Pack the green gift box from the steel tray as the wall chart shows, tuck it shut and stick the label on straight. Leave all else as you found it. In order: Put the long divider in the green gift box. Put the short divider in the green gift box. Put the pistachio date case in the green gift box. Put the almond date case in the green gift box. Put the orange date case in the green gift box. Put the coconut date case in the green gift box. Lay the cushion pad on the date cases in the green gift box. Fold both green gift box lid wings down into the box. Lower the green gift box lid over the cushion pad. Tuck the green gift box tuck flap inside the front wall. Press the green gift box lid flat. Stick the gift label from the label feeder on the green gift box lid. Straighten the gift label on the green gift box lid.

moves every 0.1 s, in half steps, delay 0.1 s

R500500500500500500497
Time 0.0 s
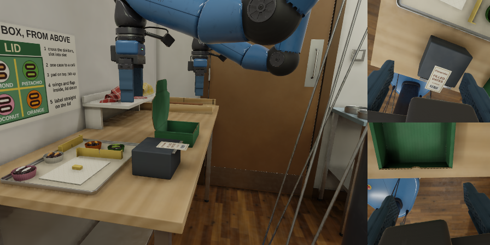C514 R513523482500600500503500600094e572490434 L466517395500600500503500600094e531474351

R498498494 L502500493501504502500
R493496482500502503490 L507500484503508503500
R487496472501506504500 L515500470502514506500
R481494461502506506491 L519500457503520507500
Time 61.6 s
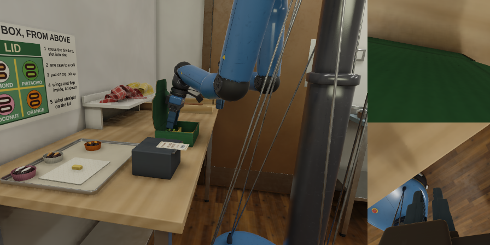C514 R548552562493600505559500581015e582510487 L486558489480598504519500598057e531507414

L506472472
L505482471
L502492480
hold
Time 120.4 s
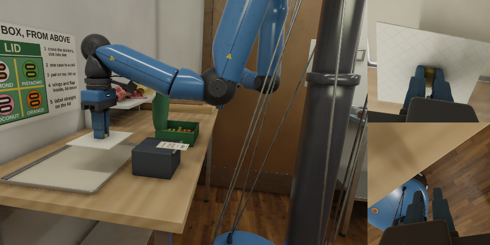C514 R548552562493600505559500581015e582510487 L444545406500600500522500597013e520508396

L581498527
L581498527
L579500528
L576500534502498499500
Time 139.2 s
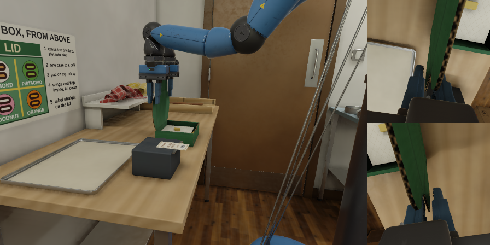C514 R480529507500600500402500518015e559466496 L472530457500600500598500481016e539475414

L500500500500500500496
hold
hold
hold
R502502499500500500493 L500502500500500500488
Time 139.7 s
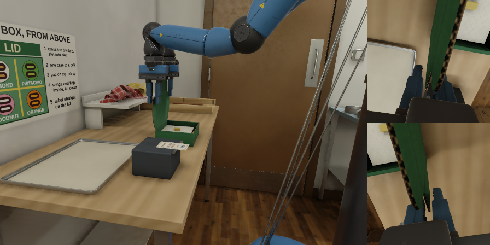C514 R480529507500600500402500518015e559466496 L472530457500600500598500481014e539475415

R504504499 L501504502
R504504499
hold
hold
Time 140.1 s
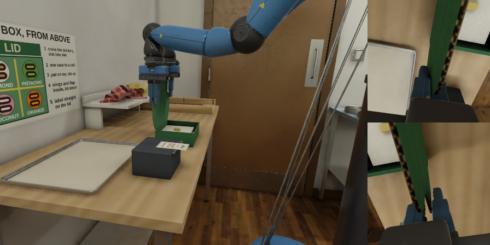C514 R481530507500600500402500518009e560466496 L472530457500600500598500481004e539475415

L500500500500498500500
R503500500500504500500 L502500499500496500500
R503500500500510500500 L502500499500492500500
R503500500500514500500 L504500499500486500500
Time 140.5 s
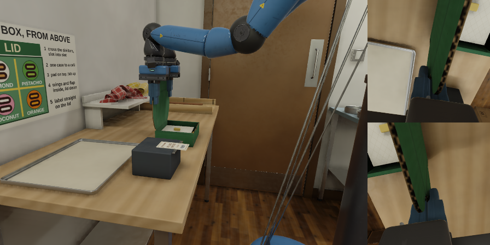C514 R481530507500600500402500521005e560466496 L472530457500600500599500484004e539475415

R504498499500516500500 L504500499500484500500
R504498499500518500500 L504500499500480500500
R504500499501522502500 L507500499500478500500
R506500498500526500500 L507500499500474500500
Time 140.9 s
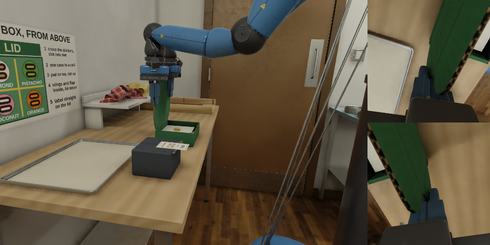C514 R482530507500600500406500533006e561467496 L472530457500600500600500498005e540475414

R506500498500530500500 L507500499500470500500
R506500498500532500500 L507502499500470500500
R507500497500532500500 L508502501500468500500
R506500495500532500500 L508500501500468500500
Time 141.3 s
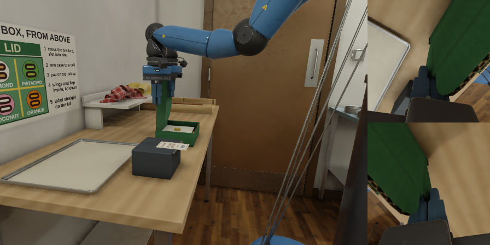C514 R483530507500600500416500554006e562469495 L474530457499600500598501520005e541476414

R506500495500532500500 L507500502500468500500
R506500495499532498500 L508500504502468499500
R506500495499532498500 L508500504502468499500
R503500495500532500500 L507500505499466498500
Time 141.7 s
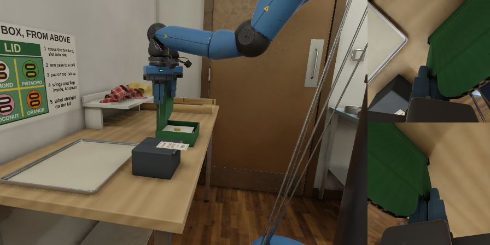C514 R485530506500600500432500573006e564470495 L475530457499600500590500543005e542477414

R503500495500532500500 L507500505499466498500
R505500493500532500500 L507500505500468500500
R505500493500534500500 L507500505500468500500
R502498493500534500500 L507500505502468499500
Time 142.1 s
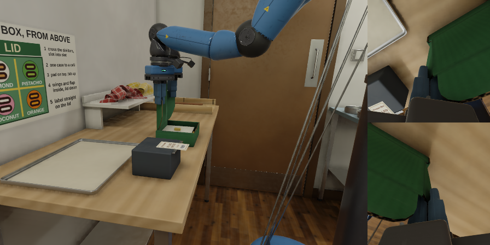C514 R486530505500600500452500588006e565471494 L477530458500600499576501564005e543477414

R502498493500532500500 L505500506502468499500
R502500493500532500500 L505500506500468500500
R502500493499532498500 L505500506500468500500
R501500492499532498500 L505500509501468502500
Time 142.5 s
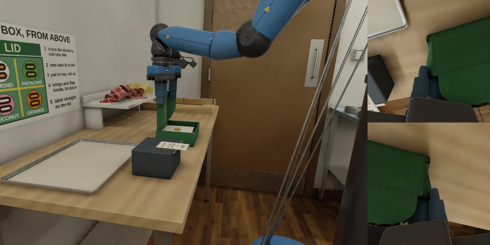C514 R486530503500600500475500597006e566471494 L478530459500600499558500581005e543477414

R501500492500532500500 L505500509500468500500
R501500492498532501500 L503500507500468500500
R501500494498532501500 L502500506500468500500
R500500503500492500500 L499500498500508500500
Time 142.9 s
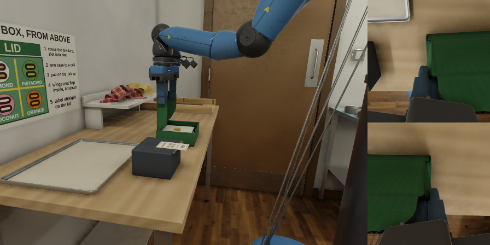C514 R486530502500600500500500600006e566472493 L479530461500600499536501593005e544477415

hold
hold
hold
hold
R502500499500502500500 L503500503500494500500
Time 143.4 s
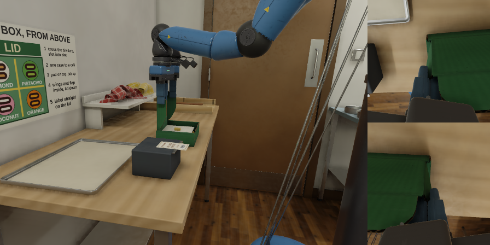C514 R486530502500600500493500600006e566472493 L479530460500600499543501591005e544477415

R502500496500508500500 L504500505502486499500
R501500494500516500500 L504500505503478500500
R501500494500524500500 L504500505501474502500
R502500493500528500500 L505502506500472500500
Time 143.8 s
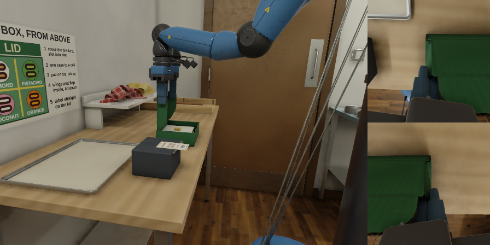C514 R486530501500600500502500600006e566472493 L479530461500600500531500595005e544477415

R502500493500530500500 L503502507500468500500
R499500493500532500500 L502502509500468500500
R499500493500532500500 L502502509502468499500
R499500493500532500500 L502502509502468499500
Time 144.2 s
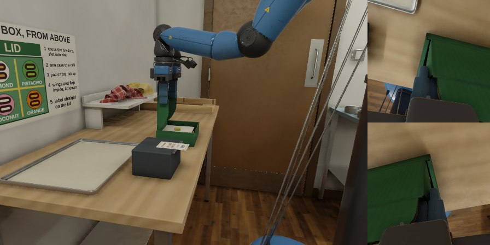C514 R487530500500600500525500597006e566472492 L480530462500600500508500600005e544477415

R498500494500532500500 L502502509500470500500
R498500494500528500500 L501502507500472500500
R498500494500522500500 L501502507500476500500
R497500497500516500500 L501502504500484500500
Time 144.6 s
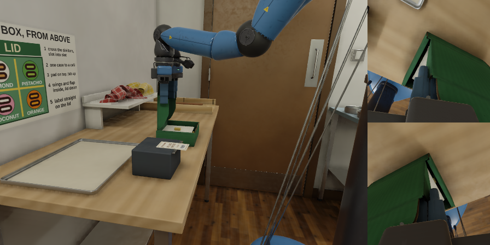C514 R486530499500600501546499589006e566472492 L480530464500600500485500599005e544477416

R499500498500510500504 L500502503502490499504
R500500500498502501500 L501502502502498499500
R501500502500494500511 L502502499500508500511
R503500503500484500500 L500500497500518500500
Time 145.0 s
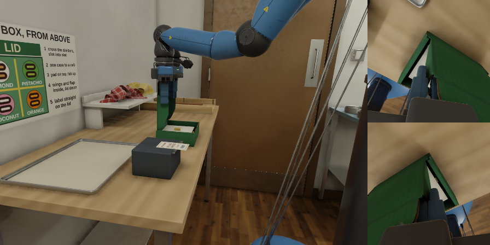C514 R486530498500600500550500586009e566472492 L480531464500600500480500598015e544477416

R503500503500476500508 L499498496500524500508
R502500506500472500500 L501498494500528500500
R502500506500470500506 L502500493500530500505
R502500506500472500500 L501500494500528500500
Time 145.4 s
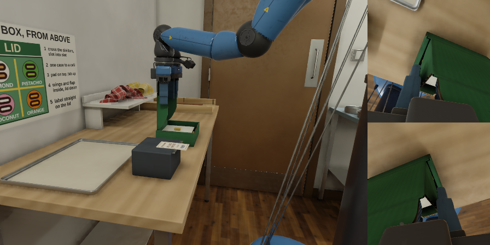C514 R486530500500600501533499594030e566472492 L480530463500600500499500600029e544477416

R503500503500476500500 L499498496500524500500
R501500502500484500500 L499498496500516500500
R501500502500490500500 L500500497500510500500
R501498502500494500500
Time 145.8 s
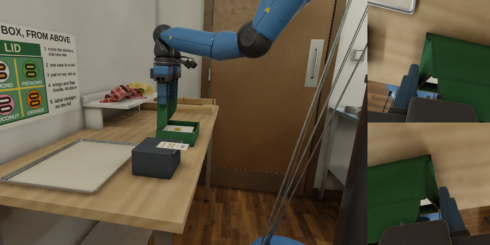C514 R487530500500600501518499598031e566472492 L480530462500600500515500599029e544477415

hold
hold
R500500500
R500500500500500500492 L500498500500500500492
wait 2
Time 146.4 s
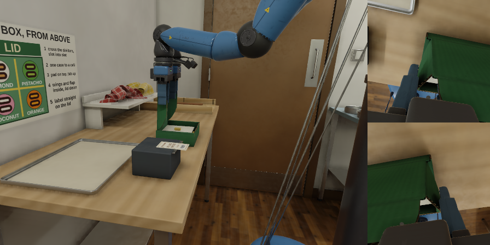C514 R487530500500600501516499599031e566472492 L480530462500600500516500599029e544477415

hold
hold
hold
R500498500500502500490 L500500500500500500491
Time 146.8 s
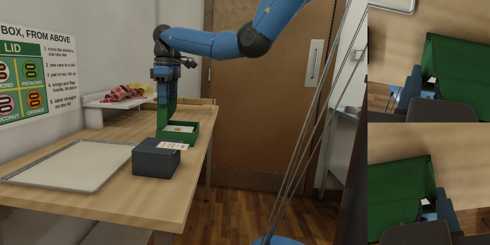C514 R487530501500600501516499599023e566472492 L480530462500600500516500599022e544477415

R499498498500504500500 L501500502500496500500
R500500497500508500495 L501500502500492500495
R499500496500512500500 L501500502500490500500
R500500497498512501500 L501500504500488500500
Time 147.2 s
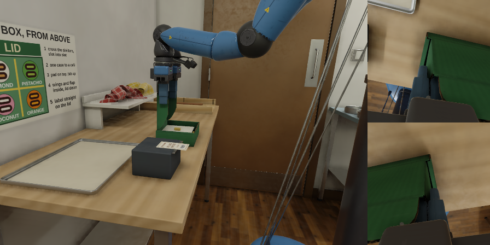C514 R487530500500600501521499598006e566472492 L480530462500600500513500599006e544477415

R503500495498512504500 L504500505503486503500
R506500495501512507500 L507500502503486507500
R507502497502508509500 L510502500502492509500
R510502497502504509500 L512502498500498510504
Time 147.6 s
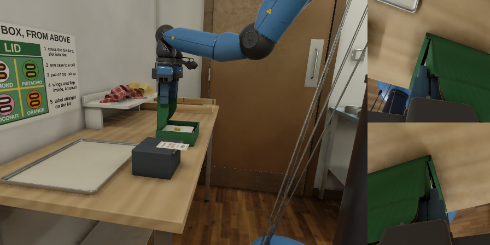C514 R487530500496600501529500596006e569474492 L481531463496600501503499600006e546478414

R512504498502500512500 L512504498502500512504
R513504497501500514500 L514506499503500513504
R516506497502500519500 L516506497504500517504
R517508496505500522500 L519508498505500522496
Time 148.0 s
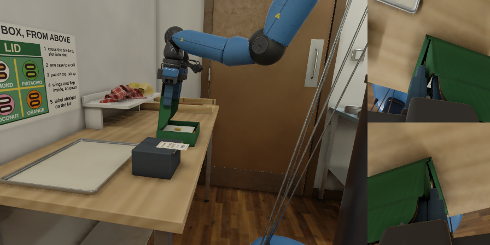C514 R490531499487599502530502595006e576479491 L483532462487599502503498600010e552482412

R522512495505500522500 L522510498503500523500
R522512495504500525500 L523510497504500525500
R519512495503500526500 L522514495504500525500
R519514495503500526500 L520514496504500525500
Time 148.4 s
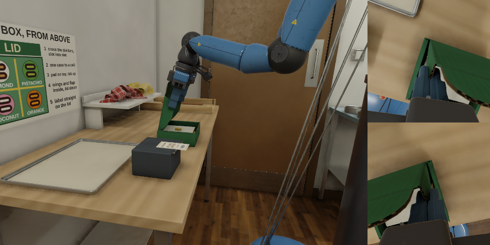C514 R494534498469595506529504596006e590486489 L488534462469595505503496600004e563487405

R517516496504500525500 L517514496504500525500
R519516498504500525500 L517514496504500525500
R519516498504500525500 L519514498504500525500
R516516497504500525500 L516514497504500525500
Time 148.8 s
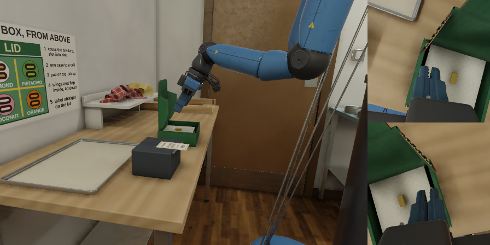C514 R499537498452587509528506596006e605490488 L492537461451587508504493600003e573490398

R516516497503500526500 L516516497504500525500
R516520497503500526500 L514520499504500525500
R513520497504500525500 L513522497504500525500
R513520497504500525500 L513520497503500526500
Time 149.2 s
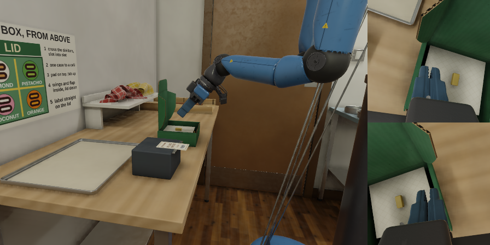C514 R502541497436576511527509596006e618491487 L495541460436576510506491599003e580491391

R512520498504500525500 L512520498504500527500
R512520498504500525500 L512520498506500526500
R510520500504500525500 L510520497505500522500
R507520499504500525500 L509518498504500520500
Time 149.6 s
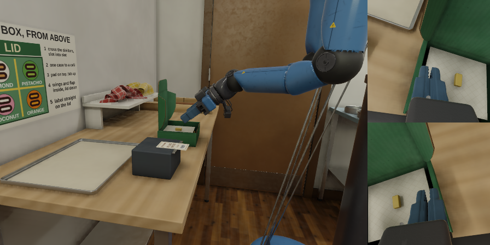C514 R504546497423562513525511596006e627491487 L498545460422562512507489599003e584492386

R507516499504500520500 L507516499504500520500
R506512498503500516500 L504514499503502516500
R504510499502500512500 L503512500502502512500
R503510500502500509500 L504508499502500509500
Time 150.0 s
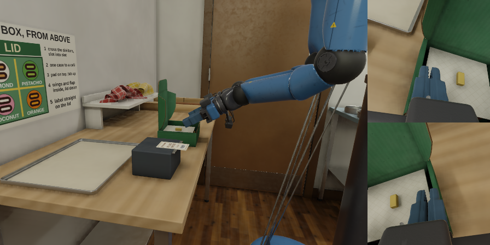C514 R506549496415550515523512596006e630491487 L499549460415550514510488599003e584492385

L503504500502500506500
hold
R500498500
hold
L499498498499500498504
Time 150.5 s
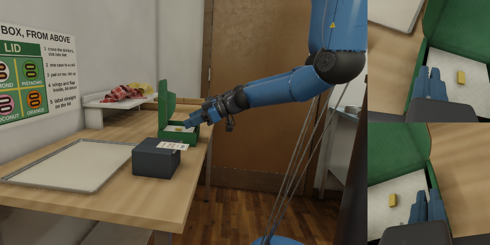C514 R506550496413547515523512597006e631491487 L500550460413547515510487599003e584492385

R501496504502498496500 L500496497496502495500
R501494507502494490500 L501494494495504491505
R502492509500492484500 L501492492493508485500
R502490509502490480504 L502490490491510482506
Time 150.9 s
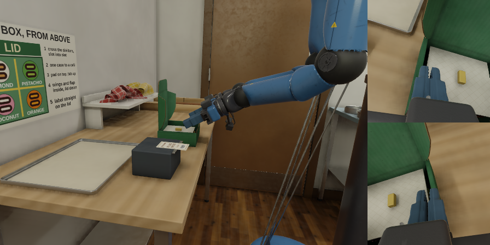C514 R506550497415550514522510597006e631491487 L500549459415550515511489599003e585491384

R503488510504488476500 L503486487489510480500
R504486515504486473505 L503486487488512476500
R504482515505484471500 L503484487487516474500
R503480516505482468500 L502482486486516473504
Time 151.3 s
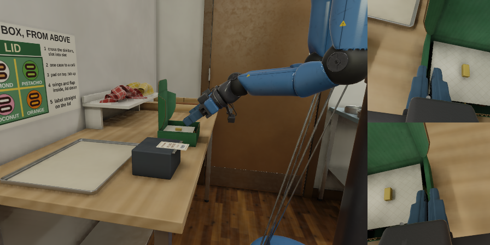C514 R507547500424564508514505599011e629491486 L500546457426565517518495598008e587491381

R504480517505482468500 L502482486485516471500
R504480517505482468504 L501480489485518471500
R503480516505484468500 L501482489485518471500
R501482514506484469500 L500482487486516473504
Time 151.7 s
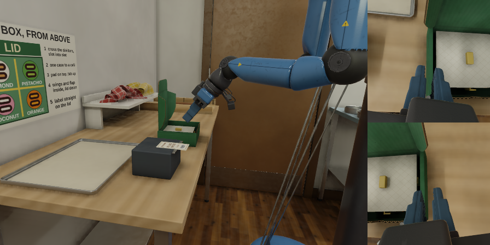C514 R508542503441581501500499600015e621492487 L501542454444581518531500595012e587491383

R500482513507484471500 L498482488486516476500
R499482511506484472504 L498484491487516477500
R500484510504486473500 L497484493487514477500
R500484510504486476500 L495484491488512479503
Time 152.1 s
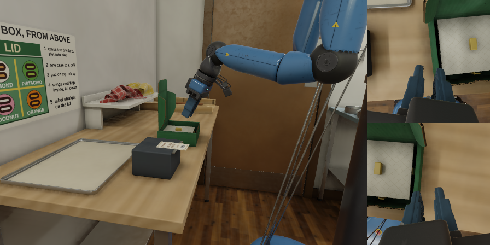C514 R508538506460592498487496599019e609491490 L501539451463591515543503590016e581491388

R498484510504486476500 L495484494489512480500
R495486507504488479503 L495486494489514480500
R494488505503488482500 L492486493489512483500
R494488505503488482500 L491488495490512485503
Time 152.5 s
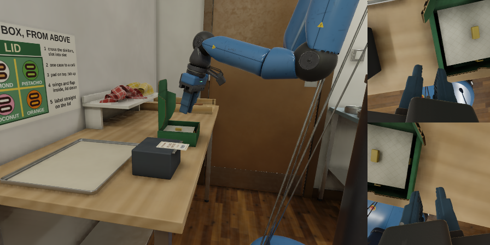C514 R507535508477597498476496597022e599488492 L499535450479597510552503585019e574491394

R493488503503488482500 L489488496492512486500
R493488503503488485500 L489490496493510488500
R490490503503488487500 L487492497494510489500
R488492502502490490505 L486492498494510489500
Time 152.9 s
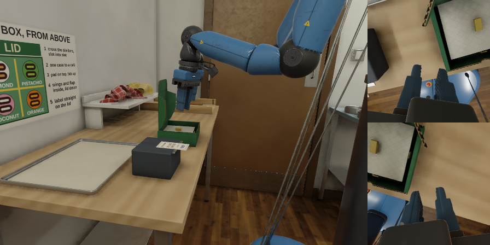C514 R506533509490599499467498594022e589485494 L497533449490599505560502580022e566489399

R487492503502490490500 L485492497495508491500
R487492503501490492500 L483492498497508493504
R484492503501492494500 L484494500495510494500
R483496501502492496497 L483494501496510495500
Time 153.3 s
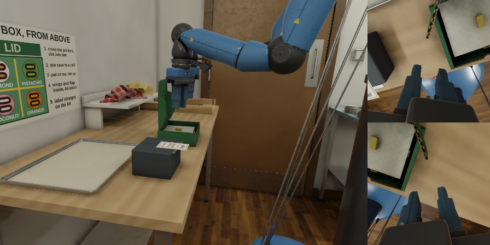C514 R503531510497600500459499591027e582482495 L494531448497600502566500575022e560487402

R482498499502492496500 L480496501497508497500
R478498498500492497500 L475498504499506498497
R466498489500494500507 L469500519500504500500
R454498478 L464500534500504500500
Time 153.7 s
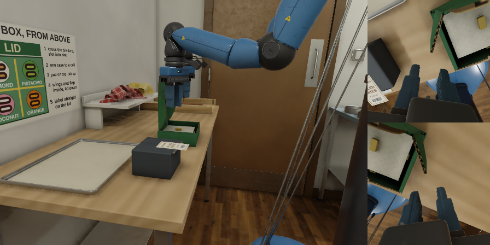C514 R498531510500600500454500589024e577479495 L489530449500600500570500571026e555485405

R456500477 L466498535500502500500
R464500480 L471498528500498500495
R473498483500502500500 L479500522500498500505
R482498487500502500503 L485498517501498502500
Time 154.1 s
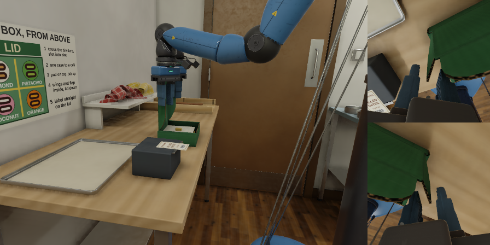C514 R489531505500600501453500588024e568474494 L482531456501600500571500570026e547480411

L493498508
R499498498498500501495 L500498503
hold
hold
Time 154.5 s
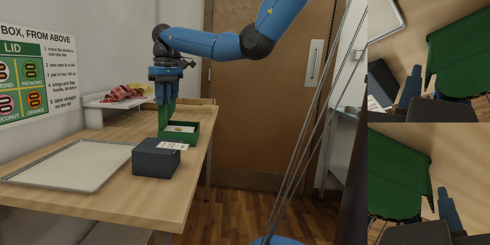C514 R487530503500600500454500589027e566472494 L480531458500600500570500571021e545479413

R500500500500500500505
hold
hold
hold
R502500499500508500496 L501498502500492500496
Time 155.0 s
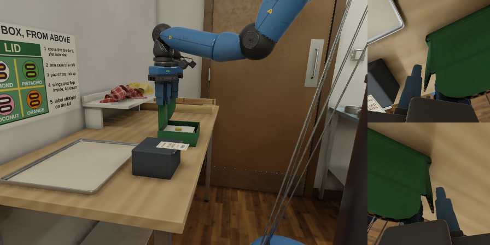C514 R486530504500600500454500589022e566472494 L480531458500600500570500571021e545479413

R502500496500518500500 L501500502500484500500
R503498495500524500495 L503500503500476500495
R503498495500530500500 L505500503500470500500
R502500493500532500500 L505500506500466500495
